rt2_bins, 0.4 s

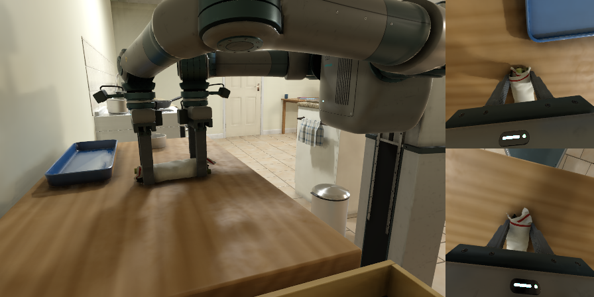R 536 68 14, 0 0 -100, -25 97 0, 55. L 663 106 15, 0 0 -100, 26 -97 0, 56. Base. Camera 539 742 235, -10 -96 -24, -99 11 -2

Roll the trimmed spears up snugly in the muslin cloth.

0 128 128 128 128 128 128 152 128 128 128 128 128 128 147 128 128 128
